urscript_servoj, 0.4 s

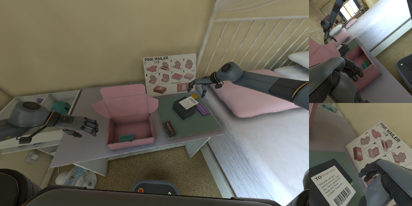R joints 75 72 -92 74 -44 42 125, 646 -242 906, 0 2 -100, 64 77 2, 75, tips 17 1 124, 28 93 125, 6 93 125, -17 93 121. L joints 80 122 -122 116 -30 52 67, 338 352 879, 2 -10 -99, -21 97 -10, 57, tips 17 -10 124, 27 -83 125, 6 -84 125, -16 -83 121. Torso joints 611. Base. Head 3 48. Camera 128 4 1364, 67 4 -74, 5 -100 0
servoj([1.3049, 1.2482, -1.6025, 1.2851, -0.7698, 0.7275, 2.1745]) # right
rq_move(55) # right
set_thumb([0.017, 0.001, 0.124]) # right
set_index([0.028, 0.093, 0.125]) # right
set_middle([0.006, 0.093, 0.125]) # right
set_ring([-0.017, 0.093, 0.121]) # right
servoj([1.3917, 2.1286, -2.1374, 2.0228, -0.5194, 0.9045, 1.1626]) # left
rq_move(102) # left
set_thumb([0.017, -0.010, 0.124]) # left
set_index([0.027, -0.083, 0.125]) # left
set_middle([0.006, -0.084, 0.125]) # left
set_ring([-0.016, -0.083, 0.121]) # left
set_torso([0.611])
set_base([0.000, 0.000, 0.0000])
set_head([0.0524, 0.8387])

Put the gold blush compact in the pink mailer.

servoj([1.2719, 1.0079, -1.5906, 0.8405, -0.6780, 0.8015, 2.0849]) # right
set_thumb([0.017, 0.001, 0.123]) # right
set_middle([0.006, 0.092, 0.125]) # right
set_ring([-0.017, 0.092, 0.121]) # right
servoj([1.3917, 2.1273, -2.1374, 2.0218, -0.5187, 0.9050, 1.1628]) # left
set_ring([-0.016, -0.084, 0.121]) # left
set_base([0.000, 0.000, 0.0006])
set_head([0.0554, 0.8383])
